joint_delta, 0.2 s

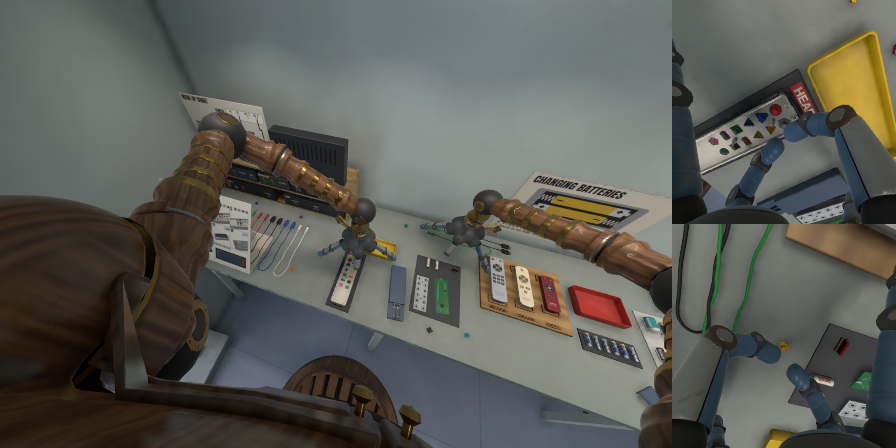R joints 41 79 -110 82 81 -68 -109, 740 -257 39, 0 1 -100, -90 44 0, 17, tips 0 -19 163, 144 0 159, 0 18 163, -146 0 158. L joints 32 89 -123 112 75 -60 -81, 559 104 50, -1 0 -100, 96 27 -1, 7, tips 0 13 163, 144 0 160, 0 -14 163, -146 0 158. Torso joints 404. Base. Head 20 52. Camera 110 25 842, 58 21 -79, 34 -94 0

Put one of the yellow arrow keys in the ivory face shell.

R500500500500500500500499t500500500i502500499m500500500r500500500 L507503503497504498506501t500500500i503500497m500500500r499500500 B500500500 E499500
